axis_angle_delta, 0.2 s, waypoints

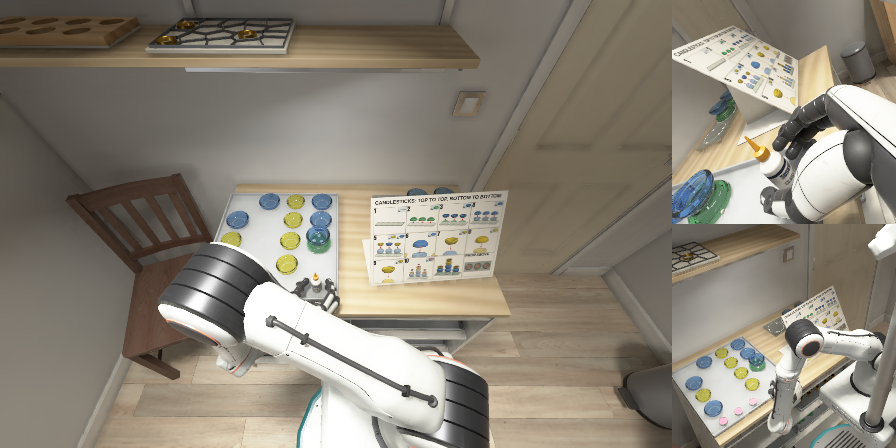R 410 217 50, 92 -17 -37, -18 -98 0, 49, tips 22 30 177, 34 101 178, 9 101 178, -14 57 94, -30 56 85. Base. Head 0 50. Camera 17 159 828, 64 0 -77, 0 -100 0

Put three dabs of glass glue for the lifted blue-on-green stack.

gripper: 4.1; thumb: 0.0 0.5 0.0; index: 0.0 -0.5 0.0; middle: 0.0 -0.5 0.0; ring: 0.0 0.1 0.0; little: 0.1 0.0 -0.1
base: 0.0 0.0 0.0
